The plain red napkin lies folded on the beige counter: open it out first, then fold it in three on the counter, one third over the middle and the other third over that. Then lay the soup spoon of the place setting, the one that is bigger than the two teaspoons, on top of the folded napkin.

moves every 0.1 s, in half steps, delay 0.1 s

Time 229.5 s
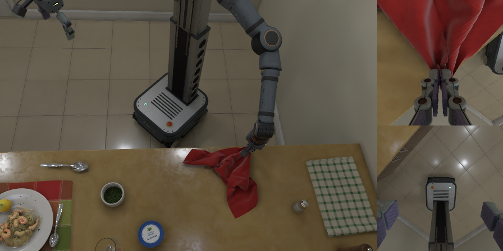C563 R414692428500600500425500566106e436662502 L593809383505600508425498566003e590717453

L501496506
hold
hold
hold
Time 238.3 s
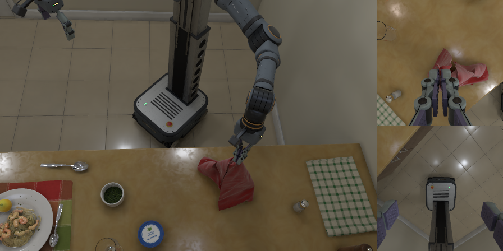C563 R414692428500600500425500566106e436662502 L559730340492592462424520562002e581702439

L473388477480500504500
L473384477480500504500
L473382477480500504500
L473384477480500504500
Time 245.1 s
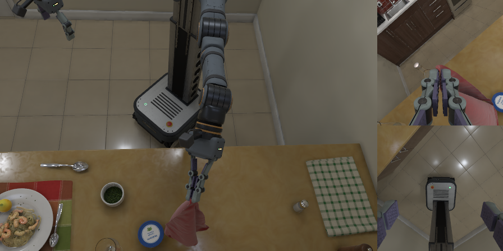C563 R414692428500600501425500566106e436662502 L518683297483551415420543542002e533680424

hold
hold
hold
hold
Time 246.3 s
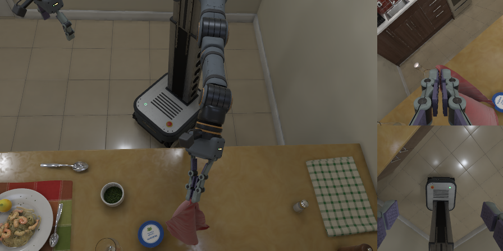C563 R414692428500600501425500566106e436662502 L518683297483551415420543542003e533680424

hold
hold
hold
hold
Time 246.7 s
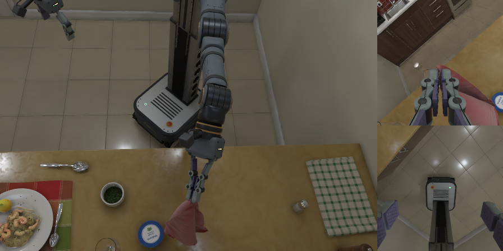C563 R414692428500600501425500566106e436662502 L518683297483550415420543542002e533680424

hold
hold
hold
hold
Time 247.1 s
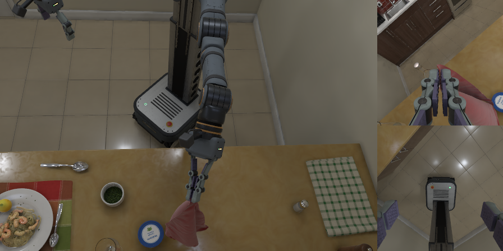C563 R414692428500600501425500566106e436662502 L518683297483551415420543542003e533680424

hold
hold
hold
hold
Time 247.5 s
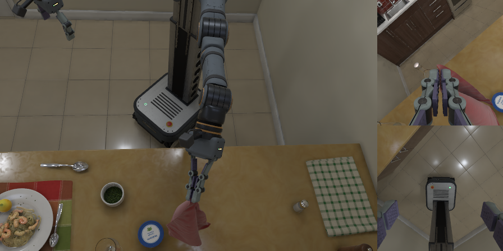C563 R414692428500600501425500566106e436662502 L518683297483551415420543542002e533680424

hold
hold
hold
hold
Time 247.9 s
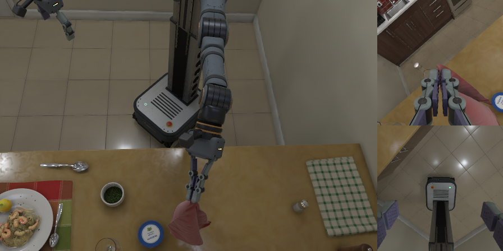C563 R414692428500600501425500566106e436662502 L518683297483551415420543542003e533680424

hold
hold
hold
hold
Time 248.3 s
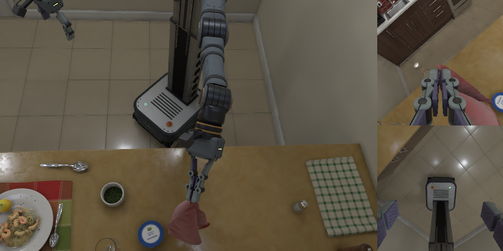C563 R414692428500600501425500566106e436662502 L518683297483551415420543542002e533680424

hold
hold
hold
hold
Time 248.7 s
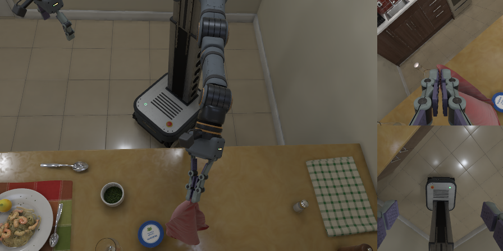C563 R414692428500600501425500566106e436662502 L518683297483551415420543542003e533680424

hold
hold
hold
hold
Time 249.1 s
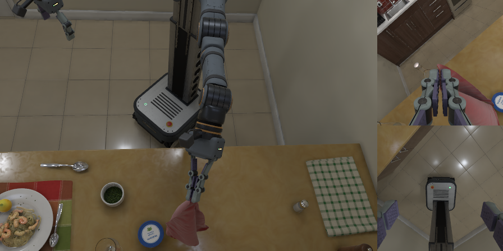C563 R414692428500600501425500566106e436662502 L518683297483551415420543542002e533680424

hold
hold
hold
hold
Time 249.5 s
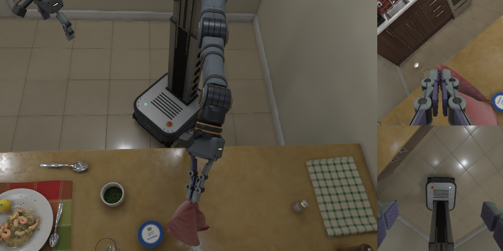C563 R414692428500600501425500566106e436662502 L518683297483551415420543542003e533680424

hold
hold
hold
hold
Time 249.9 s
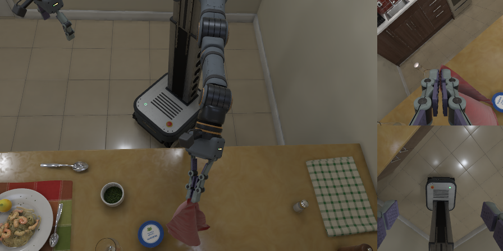C563 R414692428500600501425500566106e436662502 L518683297483551415420543542002e533680424

hold
hold
hold
hold
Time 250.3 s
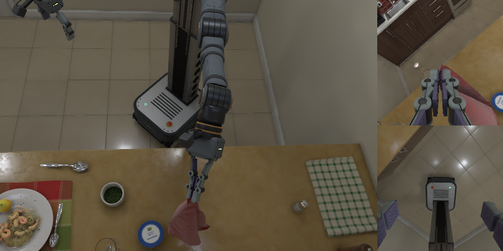C563 R414692428500600501425500566106e436662502 L518683297483551415420543542003e533680424

hold
hold
hold
hold
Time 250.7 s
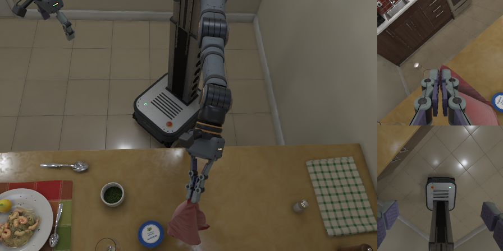C563 R414692428500600501425500566106e436662502 L518683297483551415420543542002e533680424

hold
hold
hold
hold
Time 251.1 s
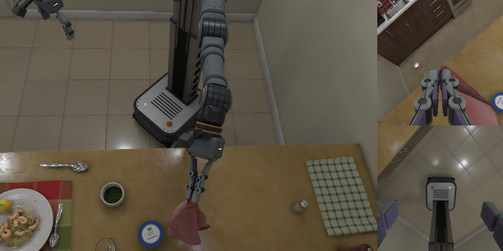C563 R414692428500600501425500566106e436662502 L518683297483551415420543542002e533680424

hold
hold
hold
hold
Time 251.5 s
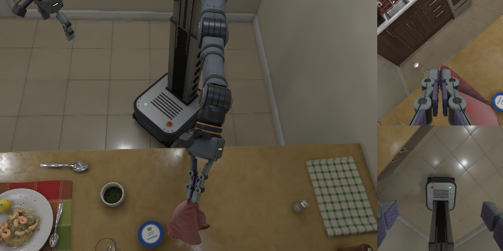C563 R414692428500600501425500566106e436662502 L518683297483551415420543542002e533680424

hold
hold
hold
hold
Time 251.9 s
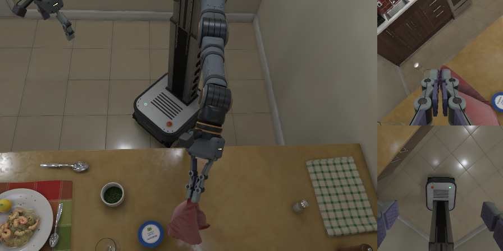C563 R414692428500600501425500566106e436662502 L518683297483551415420543542002e533680424

hold
hold
hold
hold
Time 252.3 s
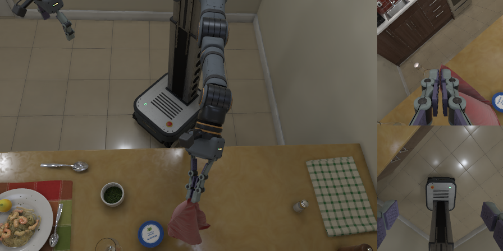C563 R414692428500600501425500566106e436662502 L518683297483551415420543542003e533680424

hold
hold
hold
hold
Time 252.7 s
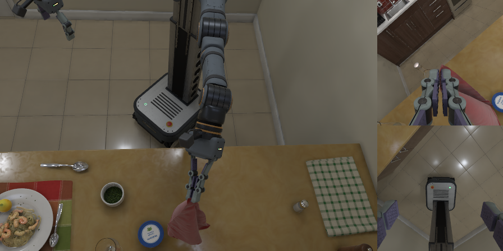C563 R414692428500600501425500566106e436662502 L518683297483551415420543542002e533680424

hold
hold
hold
hold
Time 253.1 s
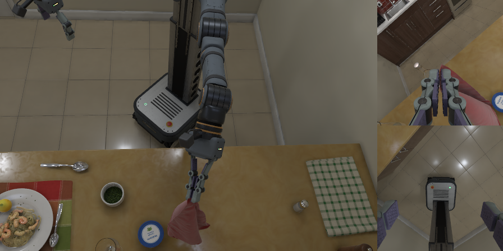C563 R414692428500600501425500566106e436662502 L518683297483551415420543542003e533680424

hold
hold
hold
hold
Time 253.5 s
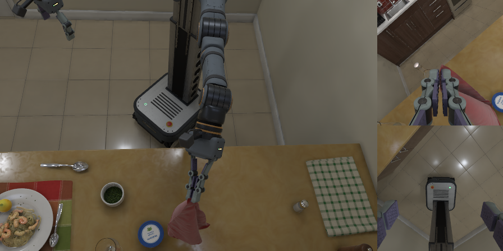C563 R414692428500600501425500566106e436662502 L518683297483551415420543542002e533680424

hold
hold
hold
hold
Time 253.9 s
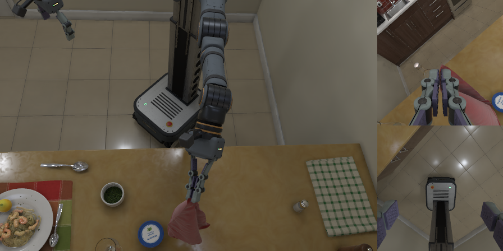C563 R414692428500600501425500566106e436662502 L518683297483551415420543542003e533680424

hold
hold
hold
hold
